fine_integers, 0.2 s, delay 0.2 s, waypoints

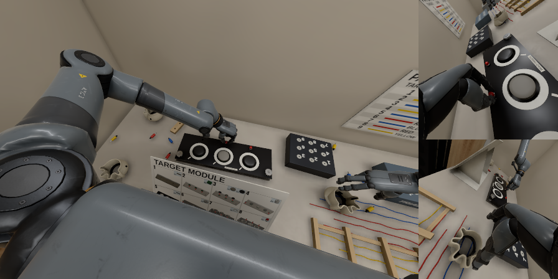R 391 -469 133, 0 0 -100, 8 100 0, 96, tips 17 -13 122, 29 102 125, 6 107 125, -13 40 67. L 502 47 67, 0 0 -100, -28 96 1, 0, tips 18 -34 124, 24 -56 125, 6 -45 63, -14 -43 57. Base. Head 17 57. Camera 117 20 666, 52 16 -84, 29 -96 0
39149,-46905,13308,-1309,-31384,-50,9600,1667,-1293,12182,2862,10175,12486,560,10689,12460,-1311,4024,6659,50207,4682,6735,4498,-31072,-81,36,1806,-3392,12362,2432,-5638,12510,560,-4518,6302,-1354,-4272,5674,0,0,0,2994,10004

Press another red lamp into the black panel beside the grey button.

39129,-46986,13319,-1334,-31424,-59,9600,1660,-1268,12200,2952,10575,12297,560,10701,12459,-1315,4016,6620,50220,4671,6522,4505,-31074,-85,0,2327,-5255,11732,2232,-3646,11612,560,-4526,6303,-1340,-4233,5672,0,0,-4,2888,9972
